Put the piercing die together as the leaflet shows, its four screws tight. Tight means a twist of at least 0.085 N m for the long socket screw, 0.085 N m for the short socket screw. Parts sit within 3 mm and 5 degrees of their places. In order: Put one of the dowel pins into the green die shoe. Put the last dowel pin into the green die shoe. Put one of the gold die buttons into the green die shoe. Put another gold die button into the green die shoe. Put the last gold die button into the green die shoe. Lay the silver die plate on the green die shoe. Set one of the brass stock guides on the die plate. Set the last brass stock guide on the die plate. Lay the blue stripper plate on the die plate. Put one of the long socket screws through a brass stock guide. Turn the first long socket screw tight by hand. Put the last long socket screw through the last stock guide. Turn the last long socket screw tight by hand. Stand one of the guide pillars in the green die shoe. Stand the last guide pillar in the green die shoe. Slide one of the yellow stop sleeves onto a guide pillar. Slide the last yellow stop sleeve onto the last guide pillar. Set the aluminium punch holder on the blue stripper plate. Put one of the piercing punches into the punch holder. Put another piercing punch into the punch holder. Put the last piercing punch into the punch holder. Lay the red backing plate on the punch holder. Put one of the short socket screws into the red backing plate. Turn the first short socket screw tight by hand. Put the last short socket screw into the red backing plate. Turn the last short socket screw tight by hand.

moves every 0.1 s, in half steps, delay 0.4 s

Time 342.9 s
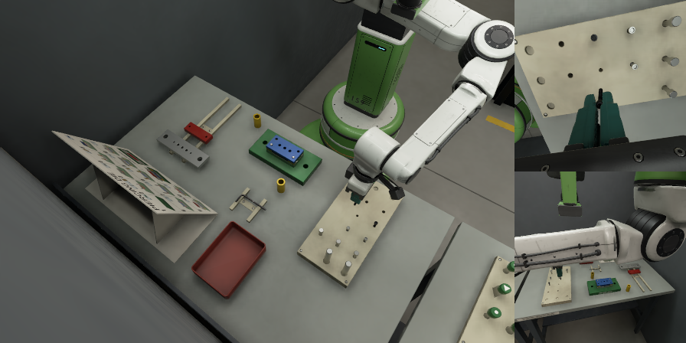C558 R552720367500600500438500421009e617638412

R431500583
R431500583
R432500581
R432498581
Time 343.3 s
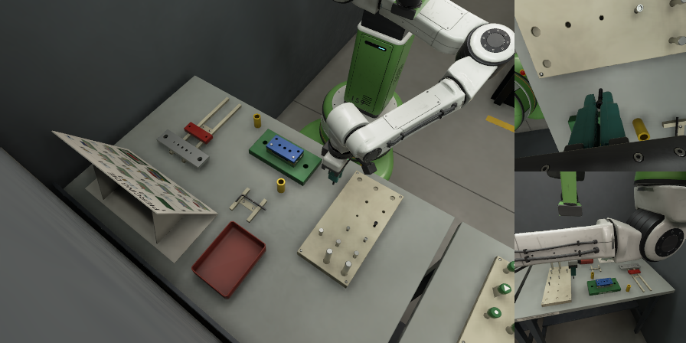C558 R535719386500600500438500421009e612638407

R431498583
R432500581
R432500581
R435502579
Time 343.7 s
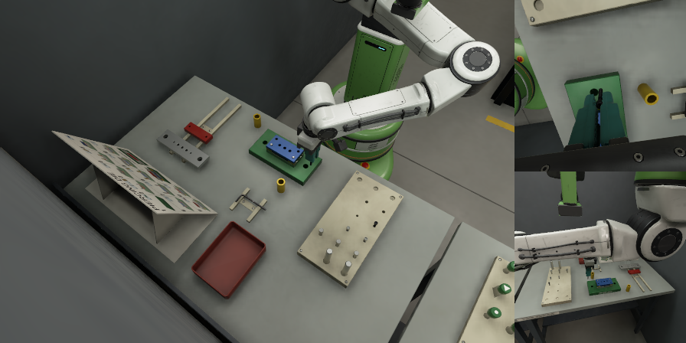C558 R522719401500600500438500421009e605642401

R442506570
R456512555
R473516533
R487514517
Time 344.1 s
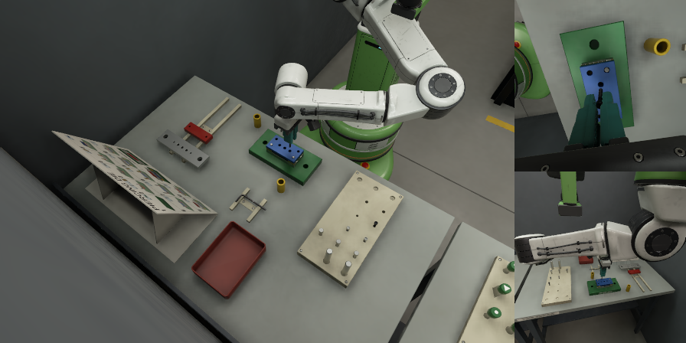C558 R506719420500600500438500421009e583653391

hold
R500502500
hold
hold
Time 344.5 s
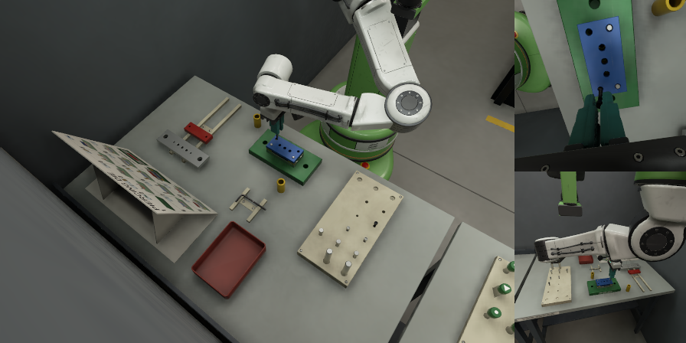C558 R500721428500600500438500421009e573659390

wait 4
R500500500
R500504500
R500506500
R501506502
R501506502
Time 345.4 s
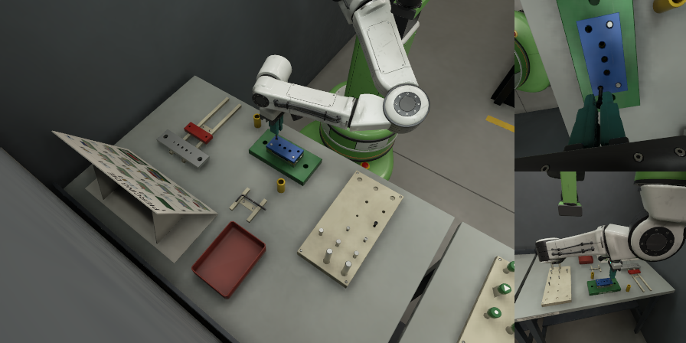C558 R499722429500600500438500421009e572659390

R500506500
R500506500
R500508500
R500508500
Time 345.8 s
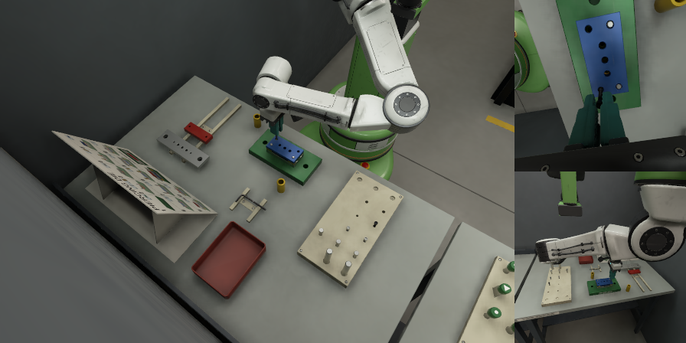C558 R499724429500600500438500421009e572660390

R500508500
R500508500
R500510500
R500510500
